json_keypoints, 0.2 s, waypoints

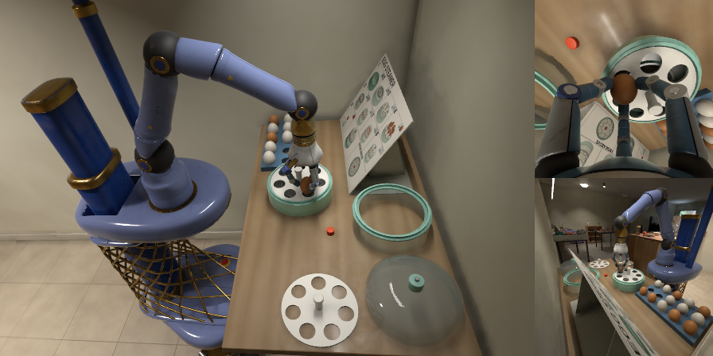R 499 -1 108, -1 0 -100, -53 85 0, 37, tips 0 -26 146, 23 13 146, -23 13 147. Base. Camera 582 -702 780, -20 71 -67, 98 15 -13
{"arm": {"points": [499.6, -0.3, 228.0, 513.9, -24.5, 108.0, 483.9, 23.5, 108.1], "thumb": [0.0, -26.2, 146.0], "index": [22.9, 13.1, 146.0], "middle": [-22.8, 13.0, 146.6]}, "base": [0.0, 0.0, 0.000]}

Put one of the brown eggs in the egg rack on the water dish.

{"arm": {"points": [500.0, -0.3, 217.4, 510.7, -18.5, 97.5, 488.3, 17.3, 97.4], "thumb": [0.0, -20.5, 144.3], "index": [15.1, 9.3, 143.3], "middle": [-14.2, 8.2, 143.5]}}
